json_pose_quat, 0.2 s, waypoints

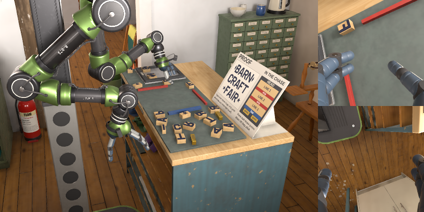R 108 -226 96, 27 -3 -96, 96 -11 27, 126, tips 0 -75 146, 12 74 147, -12 74 147. L 483 338 128, 49 15 -86, -34 -88 -35, 54, tips 0 36 145, 12 -35 146, -12 -35 146. Base. Camera -111 -1318 876, 27 84 -47, 95 -30 -1
{"right": {"position": [0.108, -0.226, 0.096], "rotation": [0.102, 0.740, 0.658, 0.090], "gripper": 0.126, "thumb": [0.000, -0.075, 0.146], "index": [0.012, 0.074, 0.147], "middle": [-0.012, 0.074, 0.147]}, "left": {"position": [0.483, 0.338, 0.128], "rotation": [0.132, -0.940, 0.211, -0.233], "gripper": 0.054, "thumb": [0.000, 0.036, 0.145], "index": [0.012, -0.035, 0.146], "middle": [-0.012, -0.035, 0.146]}, "base": [0.000, 0.000, 0.000]}

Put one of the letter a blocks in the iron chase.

{"right": {"position": [0.108, -0.225, 0.096], "rotation": [0.104, 0.740, 0.658, 0.091]}, "left": {"position": [0.490, 0.280, 0.132], "rotation": [0.180, -0.859, 0.397, -0.269], "gripper": 0.055, "index": [0.012, -0.036, 0.146], "middle": [-0.012, -0.036, 0.146]}}
